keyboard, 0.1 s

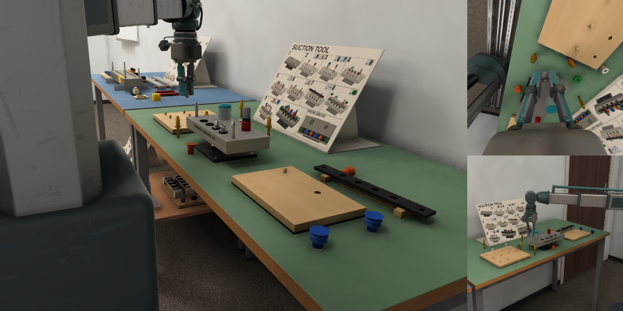R -133 171 1096, 0 100 0, 62 0 79, 13. Base. Camera 1109, 1 32 95, 100 -2 0

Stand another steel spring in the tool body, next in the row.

> d11 r2 s18 x4
